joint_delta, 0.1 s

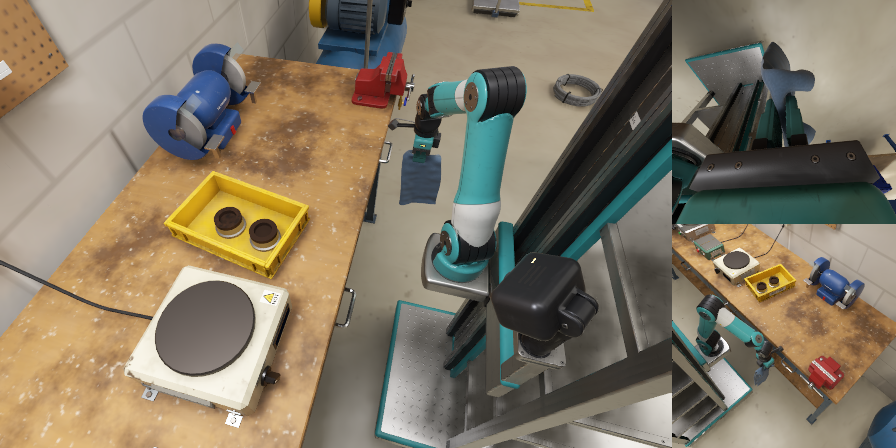R joints 66 13 122 0 45 -66, 378 -429 857, 0 0 -100, 0 -100 0, 9. Torso joints 508. Camera 416 463 1644, 16 -58 -80, -97 -25 -1

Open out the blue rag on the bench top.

R500505502500494501496 T525
